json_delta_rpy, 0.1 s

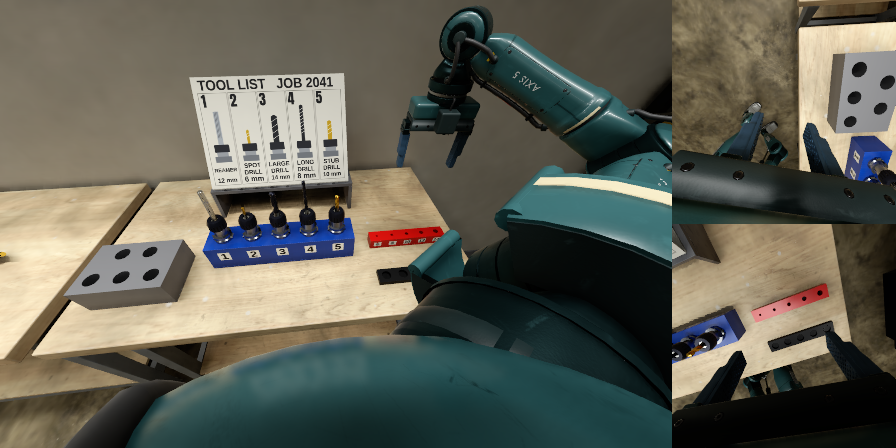R 299 -480 1081, 0 0 -100, -65 -76 0, 98. L 492 266 1051, 0 0 -100, 64 -77 0, 50. Base. Head -40 46. Camera 91 -52 1332, 53 -45 -72, -64 -76 0

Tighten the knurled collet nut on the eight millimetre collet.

{"right": {"grip": 0.93}}
